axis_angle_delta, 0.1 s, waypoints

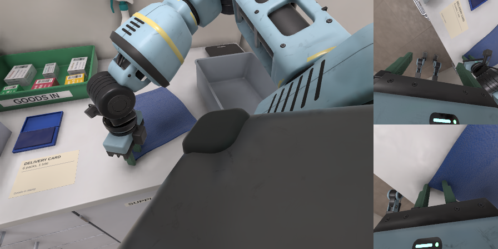R 443 -228 15, 0 1 -100, 34 -94 -1, 32. L 498 -2 272, 0 0 -100, 0 -100 0, 110. Camera 182 -67 449, 33 -57 -75, -86 -50 0

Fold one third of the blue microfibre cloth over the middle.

right position: 0.0 0.0 -0.2; rotation: -0.97 -0.18 0.16 0.3
left position: 0.0 0.0 0.0
